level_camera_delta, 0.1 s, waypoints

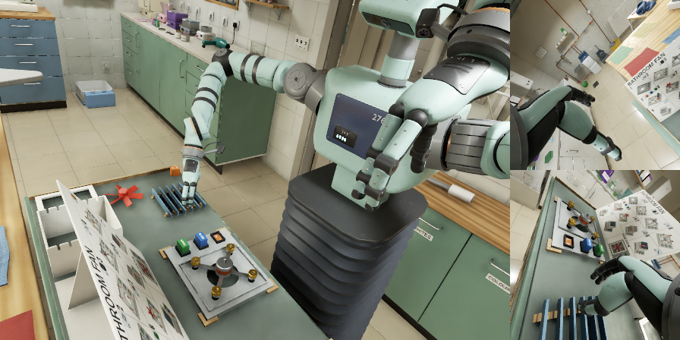R -107 586 794, 0 100 0, -7 0 -100, 43, tips 13 12 104, 18 67 105, 4 67 105. L 151 144 263, 0 100 0, 76 0 65, 81, tips 13 10 103, 18 -89 104, 3 -90 105. Base. Camera 1512, 7 51 86, 99 -14 0

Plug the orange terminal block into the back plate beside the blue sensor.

R482501544500525500501t500499500i500500500m500500500 L501500499500500500500 B500500500
